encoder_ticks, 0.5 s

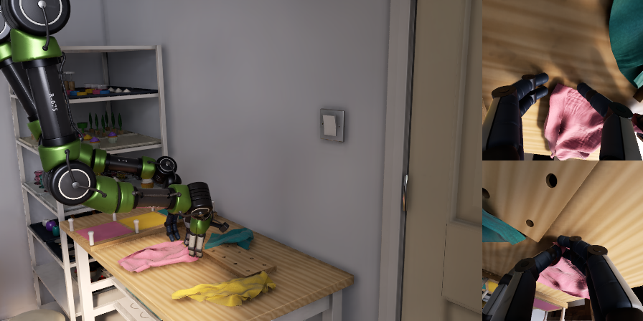R joints 4 -1 79 51 -56 117, 494 -139 808, 0 26 -96, -75 -64 -18, 0, tips 0 -4 145, 12 0 145, -12 2 147. L joints -17 15 61 -139 63 -80, 526 17 797, 0 0 -100, 13 -99 0, 44, tips 0 31 145, 12 -30 147, -12 -30 147. Torso joints 752. Base. Camera -204 -1303 1383, 59 78 -21, 80 -60 -3
2088,2037,2949,2629,1414,3385,0,0,-4,145,12,0,145,-12,2,147,1854,2215,2746,462,2770,1138,44,0,31,145,12,-30,147,-12,-30,147,752,0,0,2048

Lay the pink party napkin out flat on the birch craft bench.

2088,2037,2949,2628,1414,3385,1,0,28,122,12,-24,130,-12,-26,129,1872,2205,2761,463,2785,1127,44,0,31,145,12,-30,147,-12,-30,147,752,0,0,2048
